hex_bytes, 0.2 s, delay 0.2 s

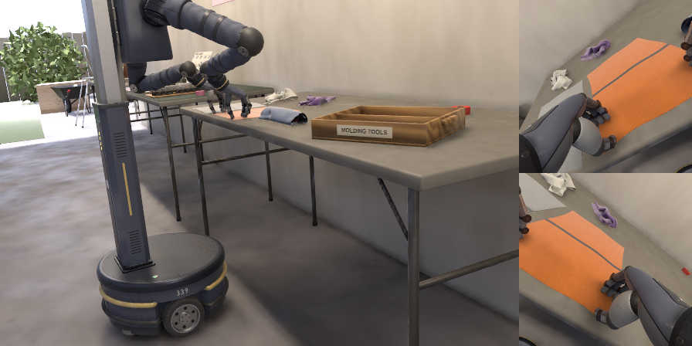R -110 267 2016, 1 100 9, 90 -4 43, 30, tips 15 24 125, 21 69 125, 4 69 125, -12 70 121, -28 72 109. L -201 267 2210, 7 100 -4, -90 5 -43, 30, tips 15 -24 125, 21 -69 126, 4 -69 125, -13 -70 121, -28 -72 109. Base. Camera 1086, -2 25 97, 100 8 0

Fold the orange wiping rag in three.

80680581F800800800AFF8008008008008008008008008008008008008008008008057F781E800800800AF5800800800800800800800800800800800800800800800800800800
